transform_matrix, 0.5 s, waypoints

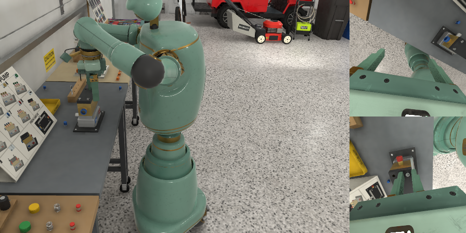R 360 -34 1004, 0 0 -100, -99 17 0, 20. L 350 271 1122, 0 0 -100, 5 -100 0, 110. Base. Camera 331 1276 1567, -24 -84 -49, -97 25 4
right matrix: -0.169 -0.986 0.000 0.360 -0.986 0.169 -0.001 -0.034 0.001 0.000 -1.000 1.004; gripper: 0.020
left matrix: 0.999 0.054 0.001 0.350 0.054 -0.999 -0.002 0.271 0.001 0.002 -1.000 1.122; gripper: 0.110
base: 0.000 0.000 0.000

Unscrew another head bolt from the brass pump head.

right matrix: -0.169 -0.986 0.000 0.360 -0.986 0.169 -0.001 -0.034 0.001 0.000 -1.000 1.005; gripper: 0.006
left matrix: 0.999 0.045 0.006 0.350 0.045 -0.999 -0.002 0.271 0.006 0.002 -1.000 1.122
